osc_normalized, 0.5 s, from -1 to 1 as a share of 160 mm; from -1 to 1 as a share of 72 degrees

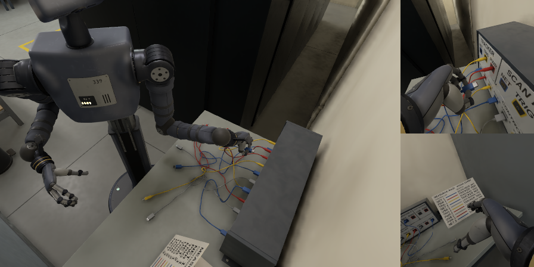R 315 -116 242, 22 86 -46, 97 -14 20, 96, tips 15 -12 123, 21 106 124, 4 106 125, -13 107 122, -28 104 102. L 246 569 173, 27 38 -88, 77 -64 -5, 5, tips 18 -33 107, 19 -60 109, 7 -45 62, -11 -43 56, -22 -42 51. Base. Camera 749 209 979, -62 16 -77, 22 98 3

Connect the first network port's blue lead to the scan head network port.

[0.000, 0.000, 0.000, 0.000, 0.000, 0.000, -1.00, 0.000, 0.000, 0.000, 0.000, 0.000, 0.000, 0.000, 0.000, 0.000, 0.000, 0.000, 0.000, 0.000, 0.000, 0.000, 0.162, 0.073, -0.032, 0.003, 0.001, -0.069, 1.00, 0.000, 0.000, 0.000, 0.000, 0.000, 0.000, 0.000, 0.000, 0.000, 0.000, 0.000, 0.000, 0.000, 0.000, 0.000, 0.000, 0.000, 0.000]
